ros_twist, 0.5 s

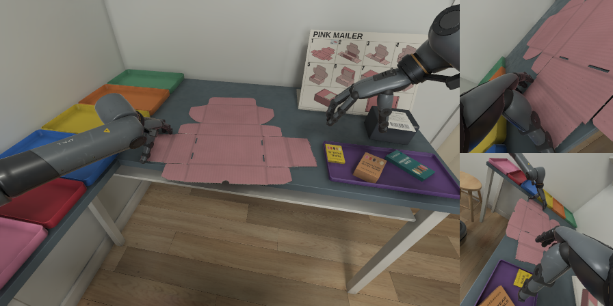R 631 -230 941, 0 0 -100, 21 98 0, 96, tips 17 -13 122, 29 106 123, 6 107 125, -18 107 121. L 649 337 781, 3 9 -100, -99 10 -2, 96, tips 17 32 110, 31 -124 112, 6 -125 113, -19 -117 115. Base. Head 9 41. Camera 133 12 1243, 74 11 -66, 15 -99 0

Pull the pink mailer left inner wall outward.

right_twist: {linear: {x: 0.000, y: 0.000, z: 0.000}, angular: {x: 0.00, y: 0.00, z: 0.00}}
right_gripper: {position: 0.096}
right_thumb: {thumb_x: 0.000, thumb_y: 0.000, thumb_z: 0.000}
right_index: {index_x: 0.000, index_y: 0.000, index_z: 0.000}
right_middle: {middle_x: 0.000, middle_y: 0.000, middle_z: 0.000}
right_ring: {ring_x: 0.000, ring_y: 0.000, ring_z: 0.000}
left_twist: {linear: {x: -0.070, y: 0.003, z: -0.001}, angular: {x: 0.00, y: 0.01, z: -0.08}}
left_gripper: {position: 0.096}
left_thumb: {thumb_x: 0.000, thumb_y: 0.000, thumb_z: 0.000}
left_index: {index_x: 0.000, index_y: 0.000, index_z: 0.000}
left_middle: {middle_x: 0.000, middle_y: 0.000, middle_z: 0.000}
left_ring: {ring_x: 0.000, ring_y: 0.000, ring_z: 0.000}
cmd_vel: {linear: {x: 0.000, y: 0.000}, angular: {z: 0.000}}
head: {pan: 0.00, tilt: 0.00}
